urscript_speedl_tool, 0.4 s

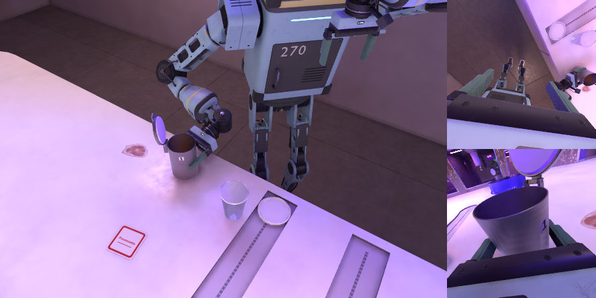R -144 785 726, -68 21 -70, -72 1 70, 93. L 328 425 764, 0 100 0, -98 0 -19, 110. Camera 857, 0 71 70, 100 0 0

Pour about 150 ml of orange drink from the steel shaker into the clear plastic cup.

speedl(in_tool([0.022, -0.004, -0.005, 0.00, 0.00, 0.00]), a=5) # right
rq_move(62) # right
speedl(in_tool([0.000, 0.000, 0.000, 0.00, 0.00, 0.00]), a=5) # left
rq_move(0) # left
